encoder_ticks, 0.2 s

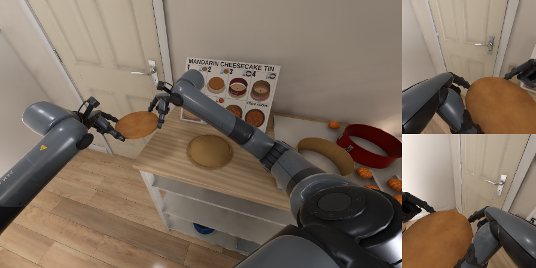R joints 38 40 -23 102 53 -71 54, 664 -121 128, -3 54 -84, 100 -2 -5, 66, tips 17 -11 122, 28 99 125, 6 44 75, -13 40 67. L joints 48 40 -41 104 43 -67 78, 657 24 128, 3 -54 -84, -99 -12 4, 66, tips 17 11 122, 28 -99 125, 6 -44 75, -13 -40 67. Torso joints 636. Base. Head -28 43. Camera 124 -39 516, 65 -34 -68, -47 -88 0
2486,2506,1787,3212,2649,1243,2661,66,17,-11,122,28,99,125,6,44,75,-13,40,67,2597,2503,1578,3234,2536,1286,2940,66,17,11,122,28,-99,125,6,-44,75,-13,-40,67,636,0,0,2048,1729,2536

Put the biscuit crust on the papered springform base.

2484,2505,1786,3220,2649,1244,2665,51,22,-6,123,28,89,127,6,43,75,-13,40,67,2599,2500,1575,3238,2534,1286,2944,51,21,7,123,28,-89,127,6,-43,75,-13,-40,67,636,0,0,1978,1730,2537
